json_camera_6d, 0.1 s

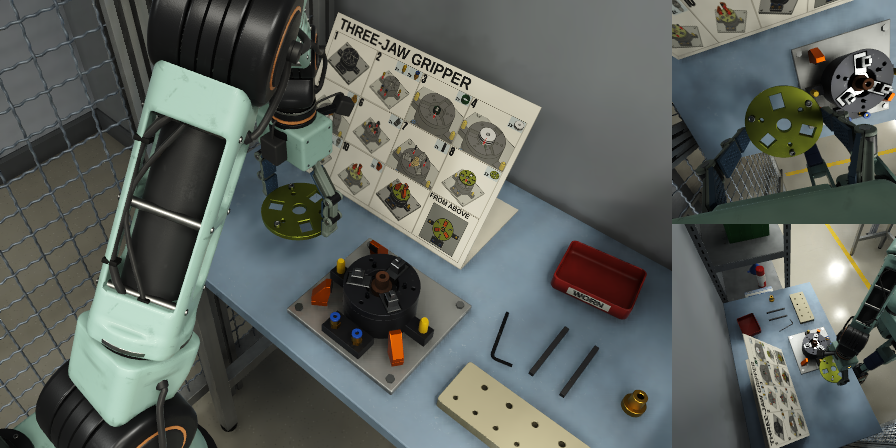R -58 -26 1000, 0 68 74, 73 50 -46, 118. Base. Camera 867, 1 -67 -74
{"arm": {"position": [-0.058, -0.026, 1.000], "rotation": [0.680, -0.539, 0.497, 0.733, 0.501, -0.460], "gripper": 0.118}, "base": [0.000, 0.000, 0.000]}

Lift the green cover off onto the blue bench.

{"arm": {"position": [-0.102, -0.046, 1.024], "rotation": [0.678, -0.542, 0.496, 0.735, 0.504, -0.454], "gripper": 0.100}, "base": [0.000, 0.000, 0.000]}
